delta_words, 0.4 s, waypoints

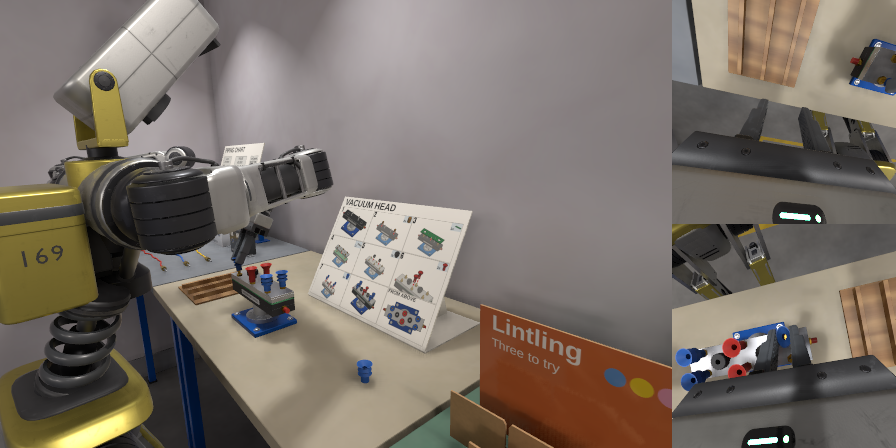R -257 258 917, -39 87 -29, -59 0 80, 17. L -410 215 1018, 0 100 0, 60 0 -80, 44. Base. Camera 405, -1 20 98, 100 5 0

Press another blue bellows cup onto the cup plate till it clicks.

R down 16 near 1 tipaway 0 close 17 B500500500
